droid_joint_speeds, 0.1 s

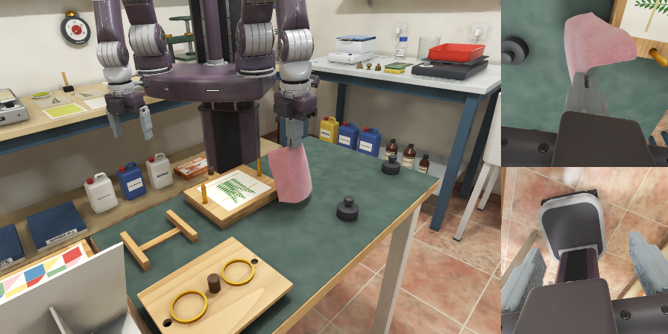R joints -14 11 35 119 0 16 14, 328 -121 160, 0 0 -100, 0 -100 0, 94. L joints 31 28 8 121 -1 22 -63, 344 362 176, -1 0 -100, -55 -84 0, 2. Torso joints 768. Base. Camera 1038 473 490, -83 -28 -48, -29 96 -5

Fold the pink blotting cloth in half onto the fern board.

[0.00, -0.01, 0.00, 0.01, 0.00, -0.01, 0.01, 0.00, -0.24, 0.14, -0.03, -0.20, 0.02, 0.08, 0.27, 0.96, 0.000, 0.000, 0.000, 0.00]
